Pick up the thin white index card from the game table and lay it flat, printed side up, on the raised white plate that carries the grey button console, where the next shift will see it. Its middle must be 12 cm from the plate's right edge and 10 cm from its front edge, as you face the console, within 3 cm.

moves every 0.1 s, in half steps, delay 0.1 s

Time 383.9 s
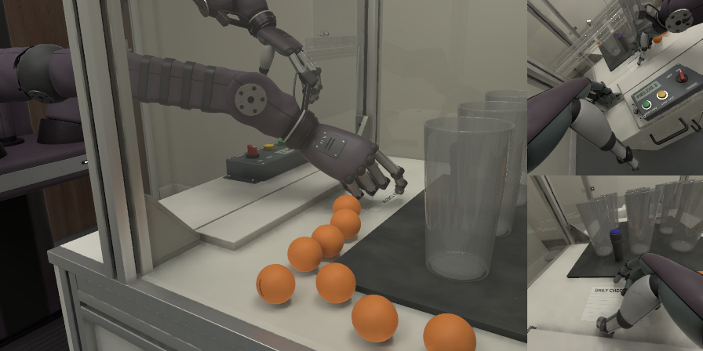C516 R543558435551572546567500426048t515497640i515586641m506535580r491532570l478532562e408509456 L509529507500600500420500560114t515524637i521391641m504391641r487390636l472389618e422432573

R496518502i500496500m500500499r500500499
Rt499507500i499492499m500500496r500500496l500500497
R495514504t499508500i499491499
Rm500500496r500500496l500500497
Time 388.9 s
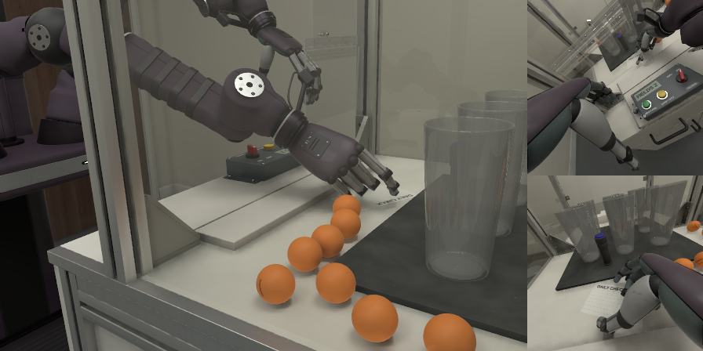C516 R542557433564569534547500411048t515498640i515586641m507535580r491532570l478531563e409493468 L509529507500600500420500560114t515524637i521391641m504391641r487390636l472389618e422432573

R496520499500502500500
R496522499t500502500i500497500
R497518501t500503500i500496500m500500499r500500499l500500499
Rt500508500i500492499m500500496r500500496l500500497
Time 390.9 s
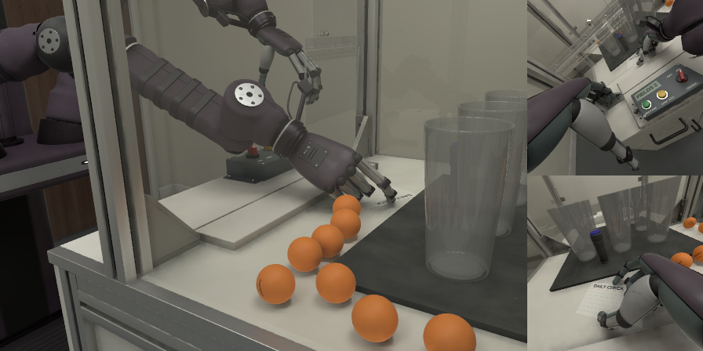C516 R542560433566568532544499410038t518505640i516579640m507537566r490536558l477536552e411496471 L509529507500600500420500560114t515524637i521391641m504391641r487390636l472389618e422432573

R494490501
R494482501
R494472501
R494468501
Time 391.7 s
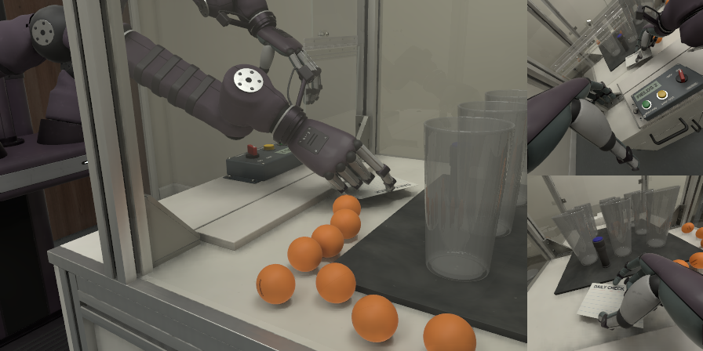C516 R542554433565569532544500410038t516505640i515579640m507537566r490536558l477536552e409492470 L509529507500600500420500560114t515524637i521391641m504391641r487390636l472389618e422432573

hold
hold
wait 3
R498498499
hold
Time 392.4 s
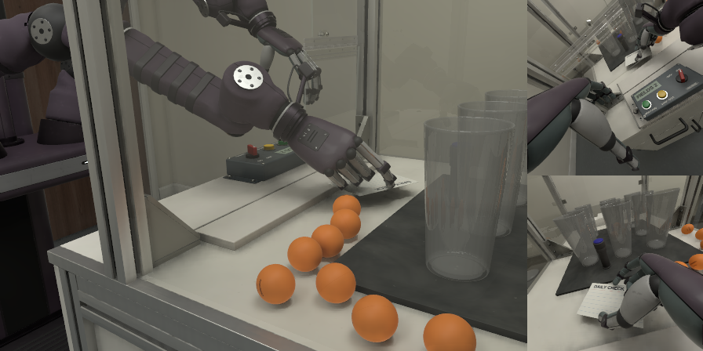C516 R542554433565569532544500410038t516505640i515579640m507537566r490536558l477536552e409491469 L509529507500600500420500560114t515524637i521391641m504391641r487390636l472389618e422432573

hold
hold
hold
R488498504
R474496502
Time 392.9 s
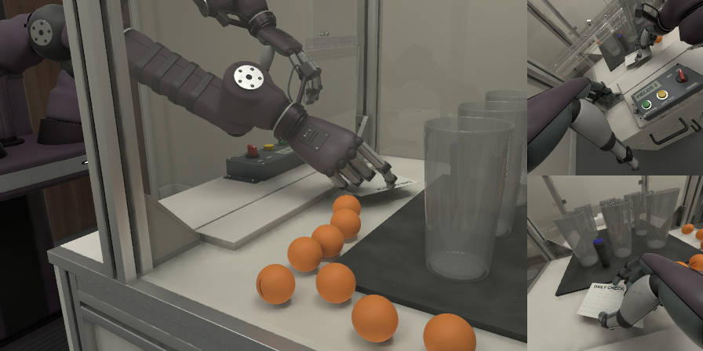C516 R542554432565569532544500410038t516505640i515579640m507537566r490536558l477536552e409492469 L509529507500600500420500560114t515524637i521391641m504391641r487390636l472389618e422432573

R460492502500498500500
R447490496500494500500
R434490491500488500500
R420492486500484500500e478434507
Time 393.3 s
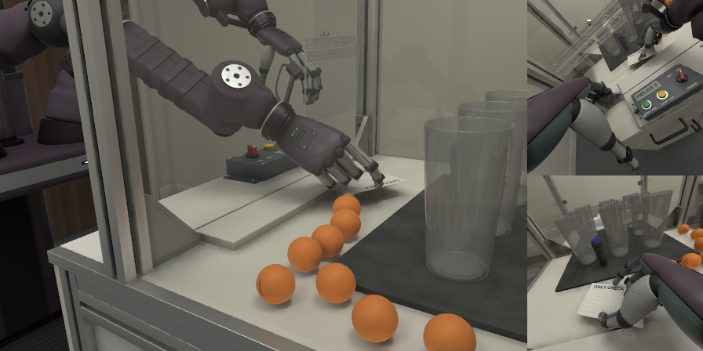C516 R536553433564569533546500411038t516505640i515579640m507537566r490536558l477536552e408485473 L509529507500600500420500560114t515524637i521391641m504391641r487390636l472389618e422432573

R407494480500478500500
R399494477500474500500
R394496471500472500500
R392496470502470501500
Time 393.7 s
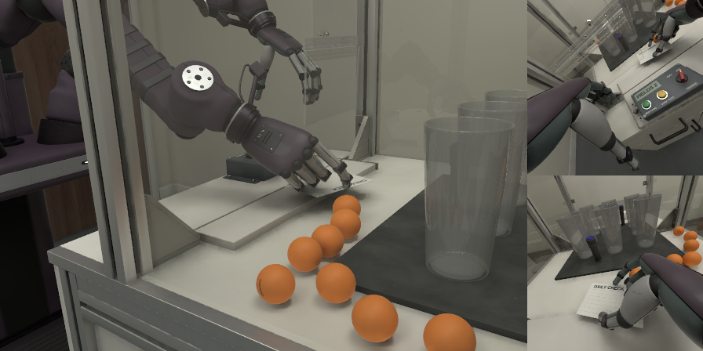C516 R522552430560569540556499417038t516505640i515579640m507537566r490536558l477536552e404474473 L509529507500600500420499560114t515524637i521391641m504391641r487390636l472389618e422432573

R392500475502470501500e456448441
R394504478502470501500e456456444
R395508487503472499500e461462454
R399508489501476498500
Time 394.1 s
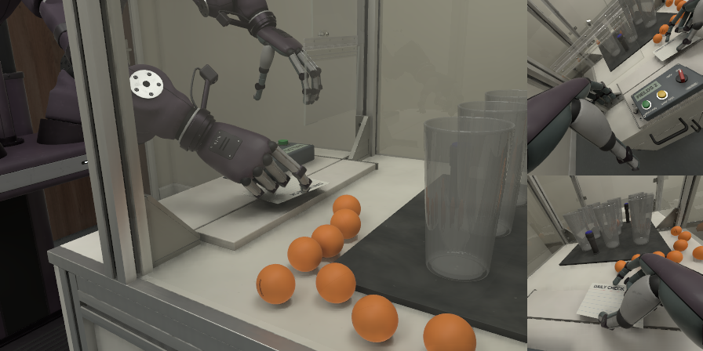C516 R504552426553569549569500427038t516505640i515579640m507537566r490536558l477536552e397464465 L509529507500600500420500560114t515524637i521391641m504391641r487390636l472389618e422432573

R407510495500484500500
R420512501500490500500
R436512509
R451512512
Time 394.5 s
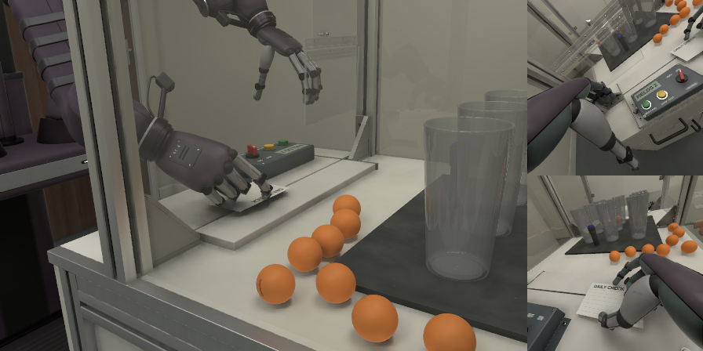C516 R490554426549569554574500433038t516505640i515579640m507537566r490536558l477536552e391458460 L509529507500600501420500560114t515524637i521391641m504391641r487390636l472389618e422431573

R468508512
R479506510
hold
hold
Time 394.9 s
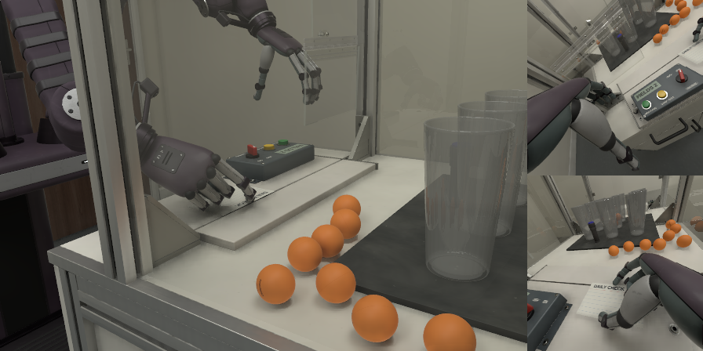C516 R484556427548569554575500434038t516505640i515579640m507537566r490536558l477536552e389456461 L509529507500600501420500560114t515524637i521391641m504391641r487390636l472389618e422431573

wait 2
Rt499504500i500495500m500500501l500499501
Rt499500500i500499500m500499506r501498505l501498504
Rt499495500i500505500m500498511r501497509l501498507
Rt500493500i500507500m500500509r500499508l501497509
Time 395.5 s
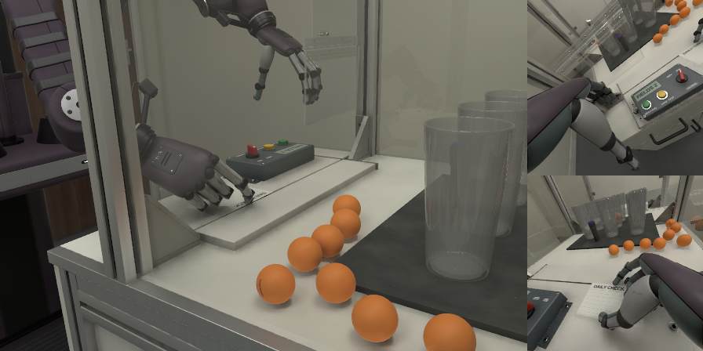C516 R484556427548569554575500434037t515505640i515579641m507537567r491536559l477535553e389456461 L509529507500600500420500560114t515524637i521391641m504391641r487390636l472389618e422431573

Rm500500507r500499507l500498507
Rm500499505r500498504
Rm500499503
Rr500499501
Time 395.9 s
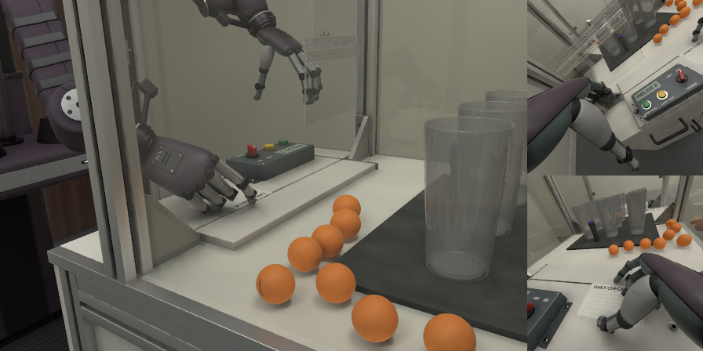C516 R484556427548569554575500434047t515498640i515585640m507536578r491533569l478532562e389456461 L509529507500600500420500560114t515524637i521391641m504391641r487390636l472389618e422431573

R499494502
R499484502
R501468503e489488505
R502450501e479478505
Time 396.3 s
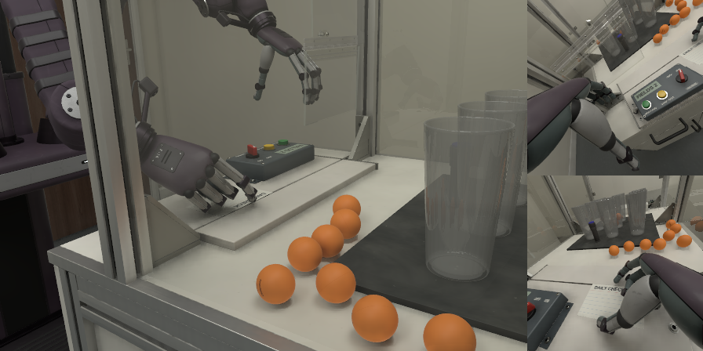C516 R484555428548569554575500434047t515498640i515586640m507535580r491532570l477532562e389456461 L509529507500600501420500560114t515524637i521391641m504391641r487390636l472389618e422431573

R502432501e471468504
R499414502e458458501
R497406501e453454502
R496406502e451456501
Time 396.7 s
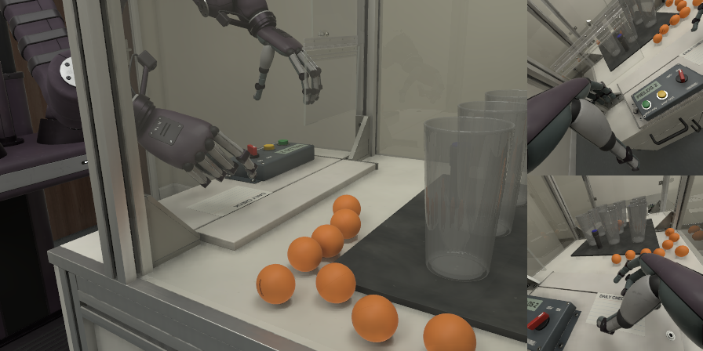C516 R485544428548569554575500434047t515498640i515586640m507535580r491532570l477532562e384451462 L509529507500600500420500560114t515524637i521391641m504391641r487390636l472389618e422432573

R494418501e457464500
R496430502e464472500
R496450502
R497470501
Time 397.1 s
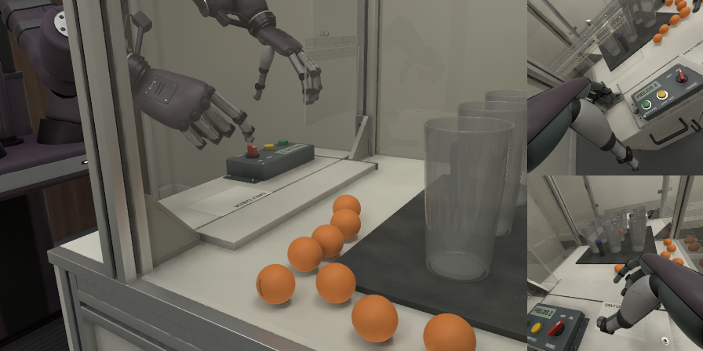C516 R484531428548569554575500434047t515498640i515586640m507535580r491532570l477532562e377444462 L509529507500600501420500560114t515524637i521391641m504391641r487390636l472389618e422432573

hold
hold
hold
R497498501
